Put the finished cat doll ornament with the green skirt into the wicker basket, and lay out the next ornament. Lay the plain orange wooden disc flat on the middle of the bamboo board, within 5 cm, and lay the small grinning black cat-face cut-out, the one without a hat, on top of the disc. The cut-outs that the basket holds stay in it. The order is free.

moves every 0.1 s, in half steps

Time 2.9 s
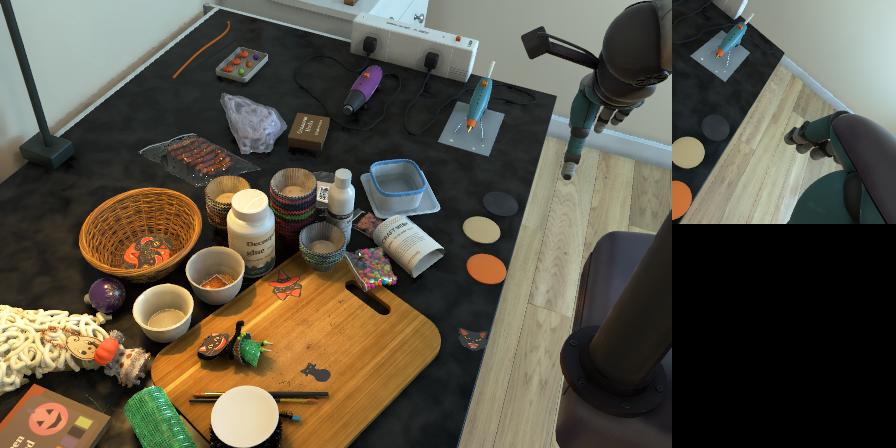C545 R589620417500600500538500592096t515488623i521606624m504606625r487607622l472604602e612499345

R501498498
Rm500498500
Ri498500500m500481499r500489501l500498501
Ri496500500m500456485r500458494l502476507
R502500499i495500500m502445462r502437467l506446496
Rm502459456r503449447l507439468
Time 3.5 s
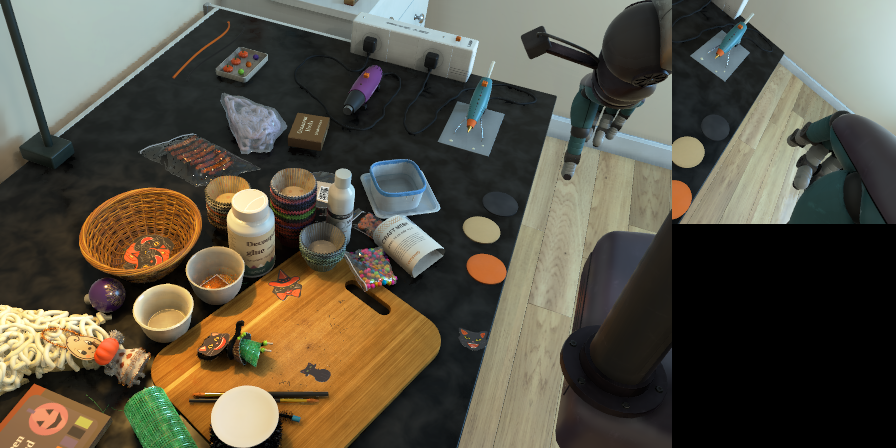C545 R589620417500600500538500592076t515488623i517605624m505552599r488550603l476562606e612499345

Ri498500500m502482469r502477457l505461455
Rl501489465
Rm500499494r500500496l500500486
Rt500501500i500499500m500500495r500501495l500501493
R492502494t500512501i500489501
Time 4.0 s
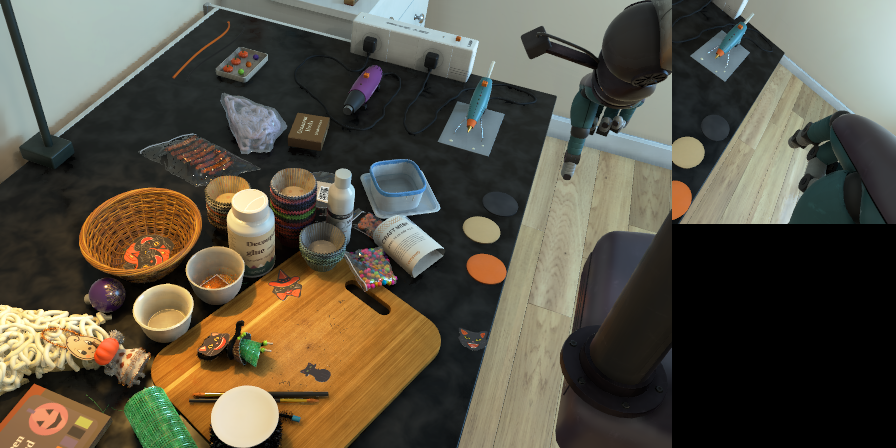C545 R589620417500600500538500592070t515489623i516604624m506543575r490540568l478538561e612499345

R474508489t500514501i500488501
R448514478500498500500t500508501i500493501
R419518465500494500500t500511501i500488501m500500499r500500498l501500499
R395524455500490500500t500505500i500495500m500500501r500499500l501500500
R377528448501486502500t500512500i500489500m500500499r500500499l500500499
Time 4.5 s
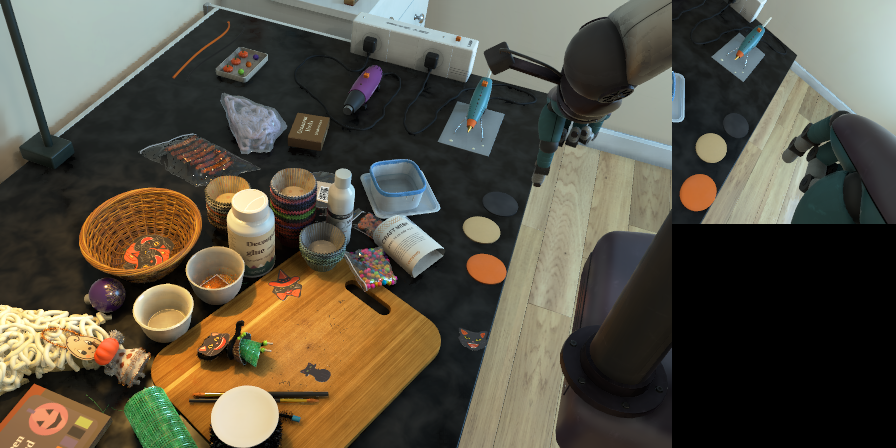C545 R576623412500600500535500594044t515506625i516587626m506543574r490540566l479539559e608499349

R368532447501484502500t500499500i500501500m500500501r500500501l500500501
R363532446501484502500t500498500
R362532447500482500500
R362532447500482500500
R361532445500482500500
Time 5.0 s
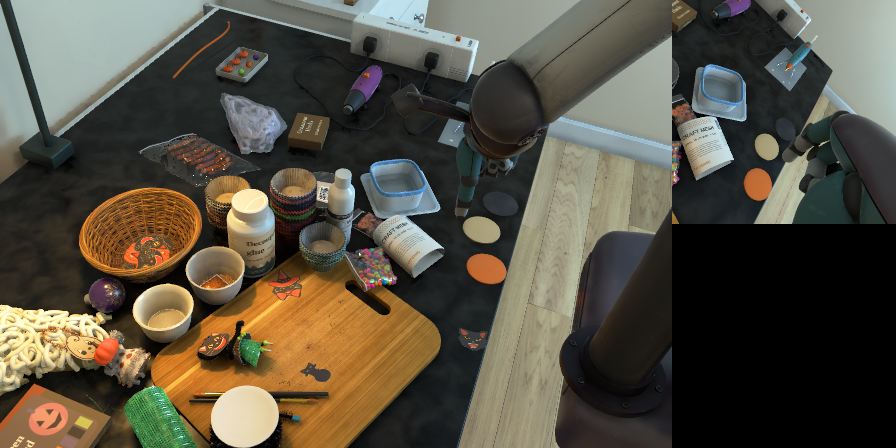C545 R549629402501600500525499597045t515505625i516588626m506543575r490540566l479539560e594504359

R360532443499482502500e406540529
R359532443499484502500
R359534443499486502500
R362540447500490500500
R367546449
